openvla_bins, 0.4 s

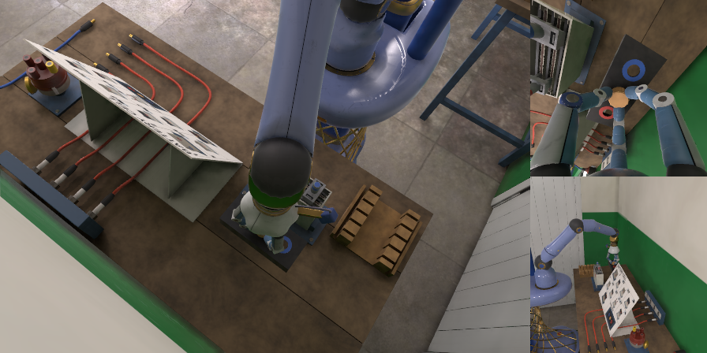R 0 92 664, -7 41 91, -63 69 -36, 23, tips 0 -18 146, 17 10 146, -18 11 146. Base. Camera 1629, 7 -41 -91

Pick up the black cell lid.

139 102 112 127 127 127 15 128 128 128 128 128 128 128 128 128 128 128 128
